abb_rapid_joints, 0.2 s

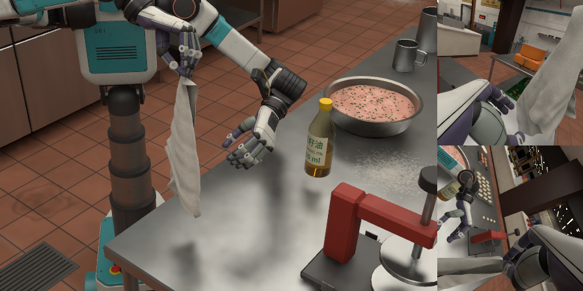R joints 113 11 -83 75 99 -53 -25, 580 165 424, 46 11 -88, 5 99 16, 0, tips 16 46 118, 21 59 122, 4 57 122, -12 53 120, -28 56 107. L joints 13 49 7 108 85 -62 35, 514 272 186, 8 -82 -57, -100 -9 0, 42, tips 15 -20 122, 21 -76 123, 4 -76 123, -13 -77 120, -28 -78 107. Torso joints 425. Camera 1591 122 914, -83 10 -55, 11 99 1
T_ROB_R: MoveAbsJ [112.8,10.9,-83.0,74.7,99.4,-53.2,-25.2], vmax, fine, tool0;
T_ROB_R: g_MoveTo 0.0;
T_ROB_R: Set_thumb [16.1,46.1,118.4];
T_ROB_R: Set_index [21.0,58.8,121.9];
T_ROB_R: Set_middle [4.1,57.2,122.0];
T_ROB_R: Set_ring [-12.5,53.4,119.7];
T_ROB_R: Set_little [-27.5,55.5,107.3];
T_ROB_L: MoveAbsJ [12.7,49.1,6.6,108.3,85.4,-61.5,35.2], vmax, fine, tool0;
T_ROB_L: g_MoveTo 41.6;
T_ROB_L: Set_thumb [15.3,-19.5,121.6];
T_ROB_L: Set_index [20.9,-76.3,123.1];
T_ROB_L: Set_middle [4.0,-75.9,122.9];
T_ROB_L: Set_ring [-12.9,-76.7,119.5];
T_ROB_L: Set_little [-27.9,-77.8,106.8];
Set_torso [425.0];

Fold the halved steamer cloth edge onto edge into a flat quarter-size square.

T_ROB_R: MoveAbsJ [111.7,7.8,-81.3,66.3,106.1,-58.9,-26.9], vmax, fine, tool0;
T_ROB_R: Set_thumb [16.7,54.3,114.5];
T_ROB_R: Set_index [20.4,49.0,118.9];
T_ROB_R: Set_middle [4.3,54.5,121.0];
T_ROB_R: Set_ring [-12.5,53.4,119.8];
T_ROB_R: Set_little [-27.1,56.2,107.6];
T_ROB_L: MoveAbsJ [12.7,49.2,6.6,108.3,85.4,-61.5,35.2], vmax, fine, tool0;
T_ROB_L: g_MoveTo 41.5;
T_ROB_L: Set_thumb [15.3,-20.2,121.9];
T_ROB_L: Set_index [20.9,-76.4,123.1];
T_ROB_L: Set_middle [4.0,-76.5,123.0];
T_ROB_L: Set_ring [-12.9,-76.5,119.5];
